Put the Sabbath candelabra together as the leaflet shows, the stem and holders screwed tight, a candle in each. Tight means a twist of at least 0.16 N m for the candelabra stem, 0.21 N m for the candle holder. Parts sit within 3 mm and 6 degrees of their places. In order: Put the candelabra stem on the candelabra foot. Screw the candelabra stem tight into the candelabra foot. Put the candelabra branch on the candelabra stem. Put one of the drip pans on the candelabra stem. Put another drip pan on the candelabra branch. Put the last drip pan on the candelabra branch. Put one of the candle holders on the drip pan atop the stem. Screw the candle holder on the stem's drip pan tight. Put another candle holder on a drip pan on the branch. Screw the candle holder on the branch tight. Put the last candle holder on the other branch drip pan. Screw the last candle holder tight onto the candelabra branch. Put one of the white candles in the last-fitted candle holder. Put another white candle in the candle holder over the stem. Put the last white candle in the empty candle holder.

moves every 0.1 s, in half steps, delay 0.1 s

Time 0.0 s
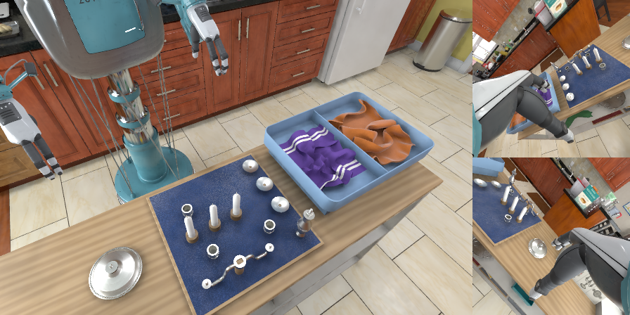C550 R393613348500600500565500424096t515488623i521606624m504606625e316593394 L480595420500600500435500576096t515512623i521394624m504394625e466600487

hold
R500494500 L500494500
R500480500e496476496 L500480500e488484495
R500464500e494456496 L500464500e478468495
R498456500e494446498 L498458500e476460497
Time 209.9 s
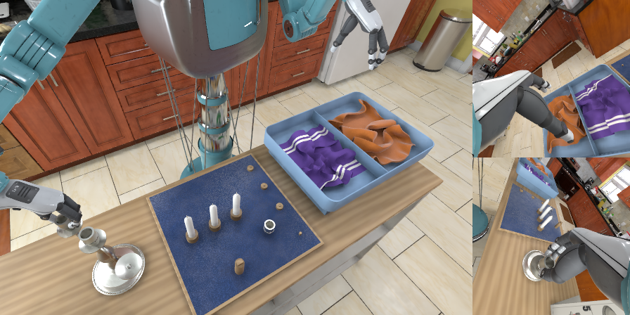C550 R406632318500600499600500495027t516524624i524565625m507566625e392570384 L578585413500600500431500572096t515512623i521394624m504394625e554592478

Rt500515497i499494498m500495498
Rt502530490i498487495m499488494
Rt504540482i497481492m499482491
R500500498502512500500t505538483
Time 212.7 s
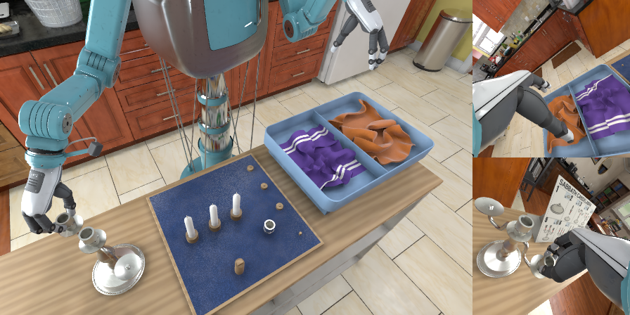C550 R406632319500600500468500405019t517529624i524563625m505563625e407596413 L578586413500600500431500572096t515512623i521394624m504394625e554592478

Rt500499500i500501500m500501500
Rt500499500i500502500m499502500
Rt500499500i500502500
Rt500498500i500503500m500502500
Rt500494500i500507500m501507500
Rt499495500m501508500
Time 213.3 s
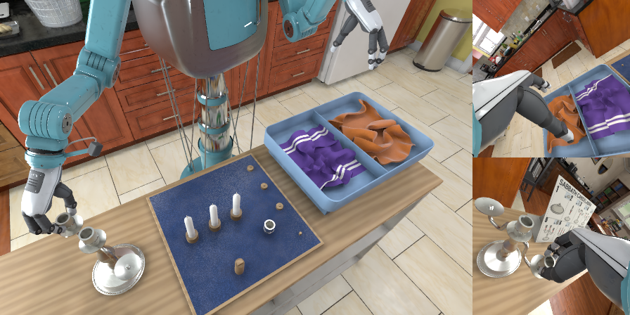C550 R406632318501600500468500405025t517526624i525566625m505566625e407596413 L578585413500600500431500572096t515512623i521394624m504394625e554592478

Ri499504500m501505500
Rt499499500
Rt499500500m501500500
R500502500500500502500
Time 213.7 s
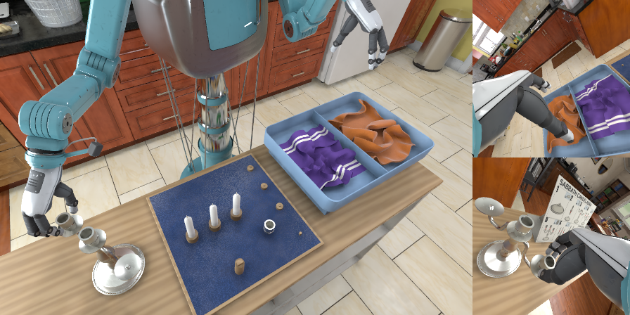C550 R406632318501600500468500405036t516521624i524572625m506573625e407596413 L578585413500600500431500572096t515512623i521394624m504394625e554592478

hold
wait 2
R500500502t500505500i500495500m500495500
Rt500510500i500489500m500490500
Rt500511500i500488500m500488500
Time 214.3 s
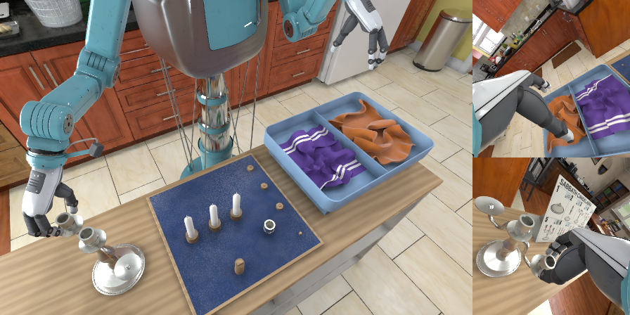C550 R406633319500600500468500405035t516522624i524571625m507572625e407596413 L578585413500600500431500572096t515512623i521394624m504394625e554592478

Rt500503500i500498500m500499500
R500502500500508500500t501514495i499494497m499495496
R500504502500516500500t503529487i498487494m499488493
R500504502500518500500t504538481i497481492m499482491
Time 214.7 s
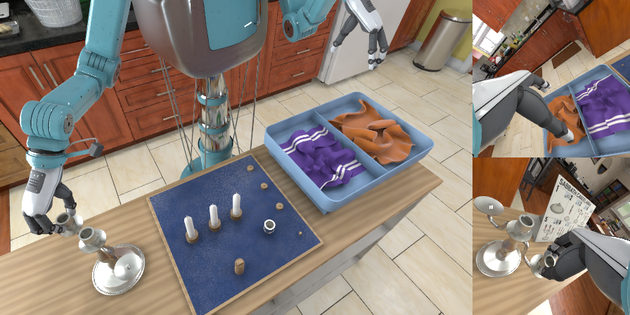C550 R406633319500600500466500406022t516528624i524565626m506566625e408596413 L578585413500600500431500572096t515512623i521394624m504394625e554592478

R500504500500518500500t505535483i497482493
R498502500500520500500t506536483i496480493m499481492
R498502500502520500500
R496502500502520500500
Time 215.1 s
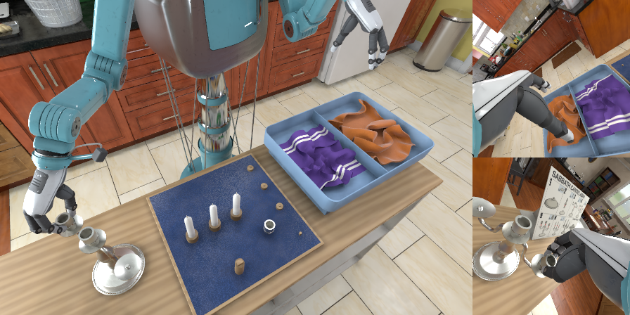C550 R406633319500600499454500411019t513531623i525564625m506565624e412598413 L578585414500600500431500572096t515512623i521394624m504394625e554592478

R496502500500520500500t509536483
R496502502500520500500
R496502502502520500500t511537482i497482493
R494504502502520500500
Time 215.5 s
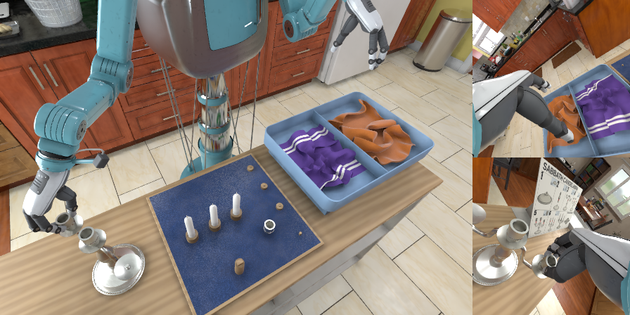C550 R406633318500600499444500417019t510531623i524563625m505565624e416599411 L578586413500600500431500572096t515512623i521394624m504394625e554592478

R494502502500518502500
R496502502500516502500t513537482
R496502500502516500500
R494502502502516500500
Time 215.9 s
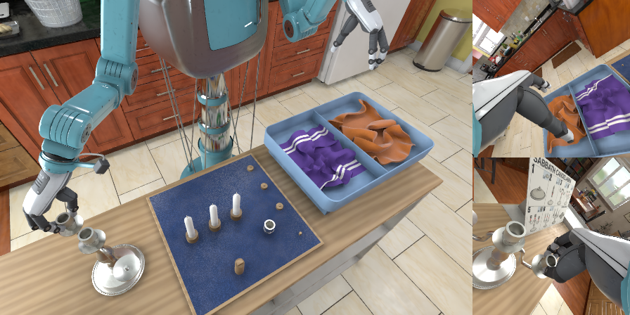C550 R406633319500600499434499425018t510531623i525563625m505565624e420600409 L578586413500600500431500572096t515512623i521394624m504394625e554592478

R494502502500518500500
R496502502500518500500
R494502500502516500500t515537481i496481492
R494502500502516502500
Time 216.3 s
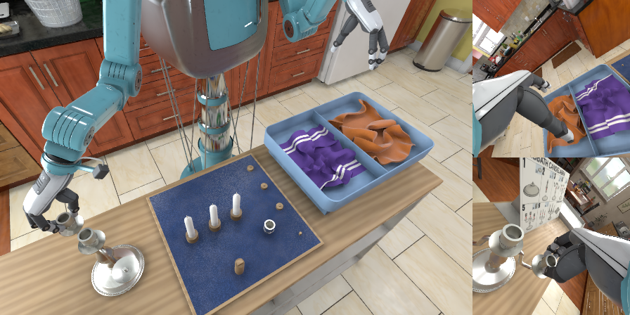C550 R406633319501600499426500433018t510531623i525563625m505565624e423600407 L578586413500600500431500572096t515512623i521394624m504394625e554592478

R494502500500518502500
R494502500500518500500
R494502500500518500500
R494502500500516500500t516538481
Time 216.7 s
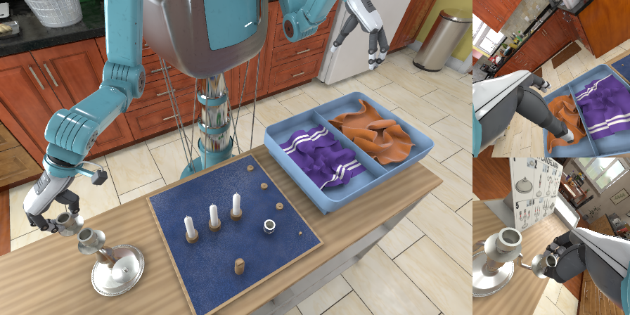C550 R406633319500600500419500441018t510531623i526562624m505565624e425600405 L578585413500600500431500572096t515512623i521394624m504394625e554592478

R494502500502516500500
R494502500502512500500
Rt518538480i494481492
hold
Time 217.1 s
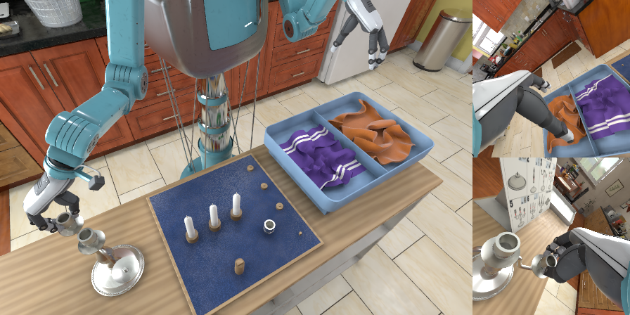C550 R406633318501600500415501448018t510531623i526562624m505565624e427600403 L578585413500600500431500572096t515512623i521394624m504394625e554592478

hold
R494500500t510521493i498490496m500490496e492498498
R496498500t499501500i502499500m500501500
Rt499500500i501500500m500502501
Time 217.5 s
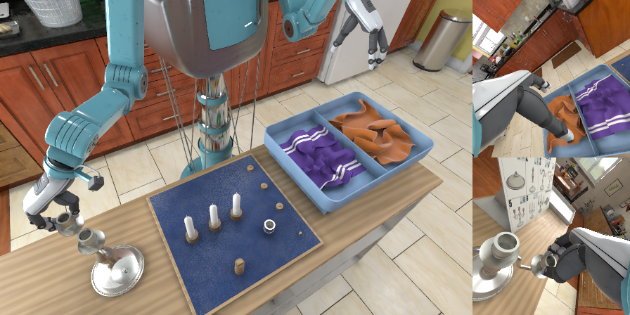C550 R406633319500600500415501448019t511529623i524563625m505564624e427600404 L578585413500600500431500572096t515512623i521394624m504394625e554592478

Rt499500499i501500499m500503500
R498500500t500500499i500501499m500503500
Rt500499500i501502500m500504500
Rt502492500i500510500m500509500
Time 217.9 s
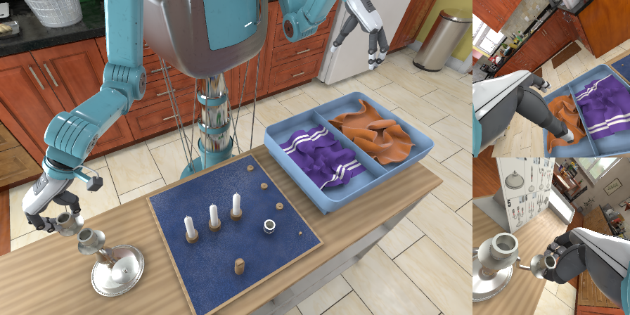C550 R406633319500600500414501449024t510527623i526564624m505566625e426600403 L578585413500600500431500572096t515512623i521394624m504394625e554592478

Rt504489501i499510501m501509501
Rt505491501i498508501m501505501
R500498500t503497501
R500478500
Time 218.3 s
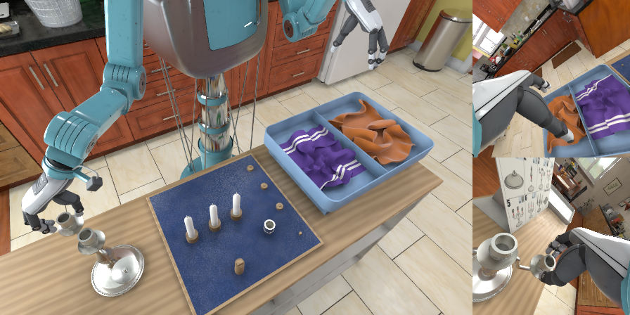C550 R405633319500600500414500449043t513517624i525574625m506576625e426600403 L578585413500600500431500572096t515512623i521394624m504394625e554592478

R504456500500498500500i500501500m501501500
R528444502500492500500i500501500
R560444504500484500500
R593464510500474500500
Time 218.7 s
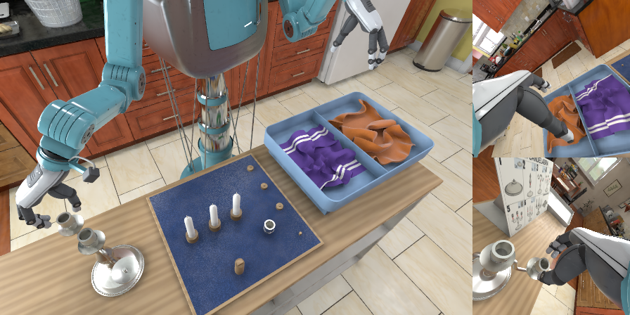C550 R408625319500600500415500447044t515518625i524576625m506576626e427599402 L578585413500600500431500572096t515512623i521394624m504394625e554592478

R613488513500466500500
R621504515500464500500e519508519
R621508515500466500500e501504512
R619514515502466500500e506502506
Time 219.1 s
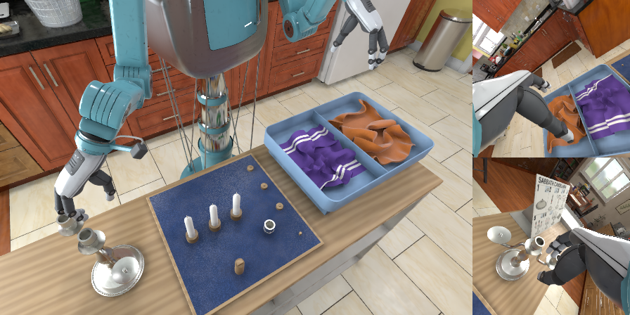C550 R430621321500600500429499430044t515518625i524576625m507577626e432601405 L578585413500600500431500572096t515512623i521394624m504394625e554592478

R619516513502466498500e514502501
R621518511500466498500e512500493
R621522511500468498500e517498491
R619526511500468498500e525498488
